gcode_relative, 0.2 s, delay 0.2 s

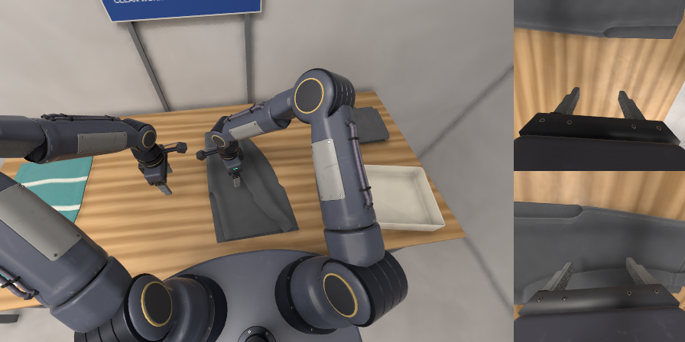R 491 20 62, 1 0 -100, 97 26 1, 99. L 442 227 132, -1 -1 -100, -100 -4 1, 73. Base. Head -8 58. Camera 42 -8 778, 52 -7 -85, -14 -99 0

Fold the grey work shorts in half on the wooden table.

T1 G91 G1 X-1.3 Y0.6 Z-0.1 A-0.1 B-0.2 C0.4 S99.3
T2 G91 G1 X0.9 Y2.5 Z0.0 A0.2 B0.0 C-0.6 S74.3
